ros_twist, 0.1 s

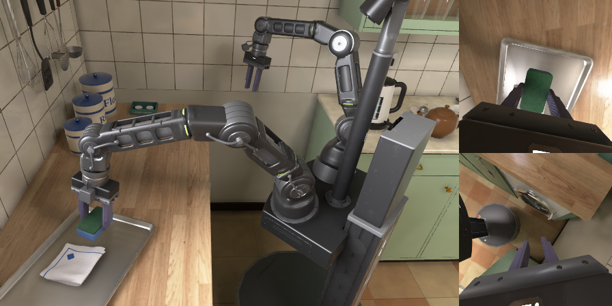R 529 -184 175, 2 18 -98, 100 -1 1, 30. L 385 675 92, 8 14 -99, -91 -40 -13, 56. Camera -315 967 824, 52 -63 -58, -75 -66 5

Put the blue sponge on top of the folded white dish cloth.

right_twist: {linear: {x: 0.000, y: 0.000, z: 0.000}, angular: {x: 0.00, y: 0.00, z: 0.00}}
right_gripper: {position: 0.030}
left_twist: {linear: {x: -0.038, y: 0.206, z: -0.034}, angular: {x: 0.07, y: -0.03, z: -0.10}}
left_gripper: {position: 0.053}
